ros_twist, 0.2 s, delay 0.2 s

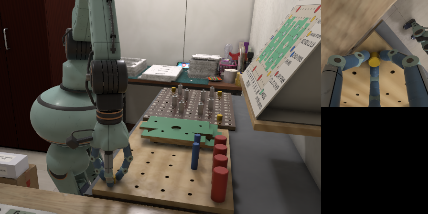R 275 -466 915, 0 0 -100, -26 97 0, 22, tips 0 -19 146, 16 10 146, -16 10 146. Base. Camera 500 -1054 1311, -17 93 -32, 98 19 3

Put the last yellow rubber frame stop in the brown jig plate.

twist: {linear: {x: 0.000, y: 0.000, z: 0.000}, angular: {x: 0.00, y: 0.00, z: 0.00}}
gripper: {position: 0.003}
thumb: {thumb_x: 0.000, thumb_y: 0.052, thumb_z: -0.025}
index: {index_x: -0.049, index_y: -0.033, index_z: -0.038}
middle: {middle_x: 0.048, middle_y: -0.033, middle_z: -0.038}
cmd_vel: {linear: {x: 0.000, y: 0.000}, angular: {z: 0.00}}
